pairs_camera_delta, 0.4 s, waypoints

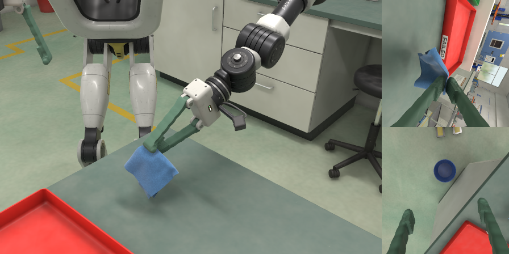R -382 -150 875, 0 84 54, 100 -2 3, 124. L -76 42 811, -72 66 -23, -28 -58 -77, 3. Camera 1408, 0 -84 -54

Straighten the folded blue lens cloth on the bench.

R: position x=+0 y=+0 z=+0 | L: position x=+7 y=+13 z=+10 rotation rx=+1.6 ry=-8.6 rz=+10.4 grip=+2
